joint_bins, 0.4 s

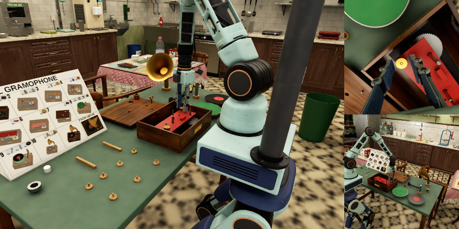R joints 12 35 -30 114 28 38 54, 382 -267 89, 0 0 -100, -91 42 0, 39. Torso joints 354. Base. Camera -115 661 530, 46 -78 -42, -85 -52 3

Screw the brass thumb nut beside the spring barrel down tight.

147 124 151 126 106 126 51 72 128 128 128 128
